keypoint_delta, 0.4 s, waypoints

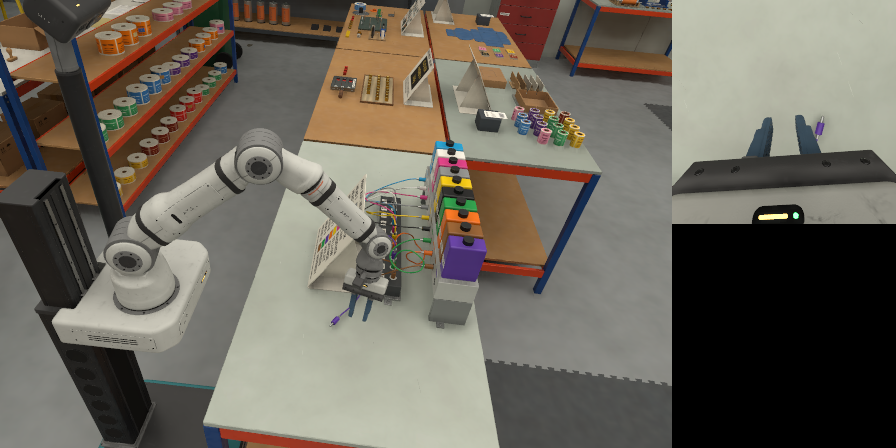R 126 957 815, -11 96 -25, -94 -2 33, 29. Base. Camera 1066, 4 62 78, 100 -7 0

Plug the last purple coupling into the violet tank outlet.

R473528516454494485479496524 B500500500
